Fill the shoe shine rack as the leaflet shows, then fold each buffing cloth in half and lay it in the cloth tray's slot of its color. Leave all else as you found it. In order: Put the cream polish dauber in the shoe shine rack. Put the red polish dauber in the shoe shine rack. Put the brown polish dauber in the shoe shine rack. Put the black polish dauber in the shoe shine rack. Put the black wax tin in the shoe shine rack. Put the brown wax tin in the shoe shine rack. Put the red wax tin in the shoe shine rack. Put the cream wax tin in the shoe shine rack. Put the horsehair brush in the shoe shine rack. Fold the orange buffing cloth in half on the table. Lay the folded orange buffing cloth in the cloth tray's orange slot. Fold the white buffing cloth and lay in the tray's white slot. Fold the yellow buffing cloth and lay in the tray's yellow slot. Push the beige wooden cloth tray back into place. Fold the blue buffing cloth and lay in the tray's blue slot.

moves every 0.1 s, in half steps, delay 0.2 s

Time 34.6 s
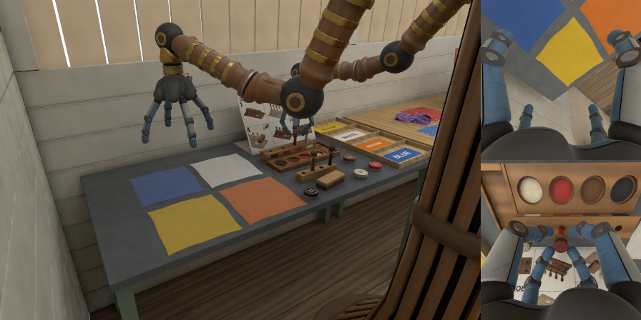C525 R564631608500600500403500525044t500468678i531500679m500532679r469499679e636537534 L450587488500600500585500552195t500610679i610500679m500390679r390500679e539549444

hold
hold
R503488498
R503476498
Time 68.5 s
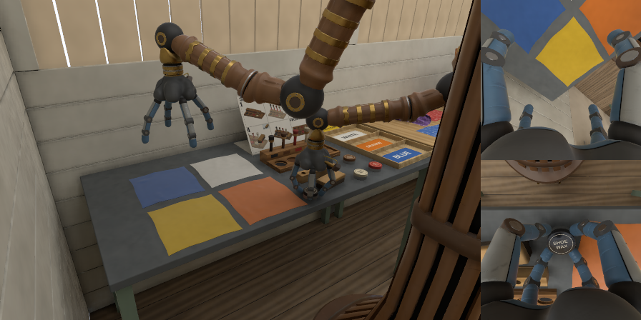C525 R565654508500600500403500525053t500463679i536500679m500536679r465500679e664555489 L450587488500600500585500552195t500610679i610500679m500390679r390500679e539549444

Rt500510496i484500493m500486494r516500493
hold
Rt500508497
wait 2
R503488498
R503476498
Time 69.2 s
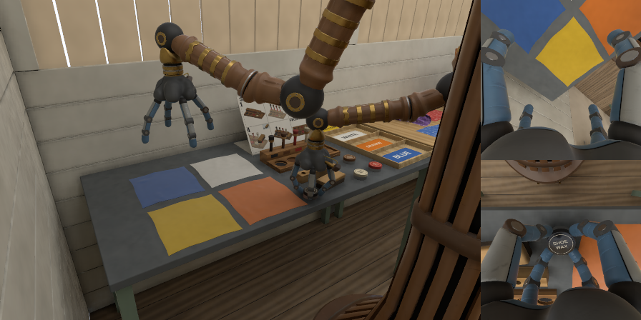C525 R565654508500600500403500525049t500466678i535500678m500535678r466500678e664555489 L450587488500600500585500552195t500610679i610500679m500390679r390500679e539549444

R503462498
R504450503
R499444514
R494448531
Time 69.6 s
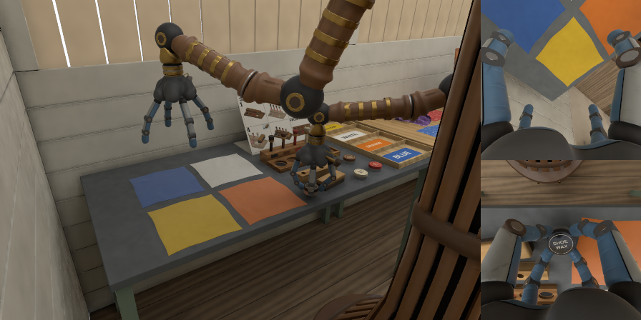C525 R565645509499600500403499525049t500466678i535500678m500535678r466500678e666555487 L450587488500600500585500552195t500610679i610500679m500390679r390500679e539549444

R488466548
R483486560
R482496567
R483498569
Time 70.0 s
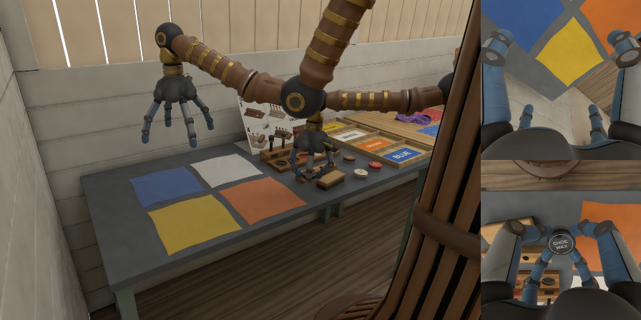C525 R562639518500600500403500525049t500466678i535500678m500535678r466500678e662555490 L450587488500600500585500552195t500610679i610500679m500390679r390500679e539549444

R485496568
R486496565
R485496563
R484496566
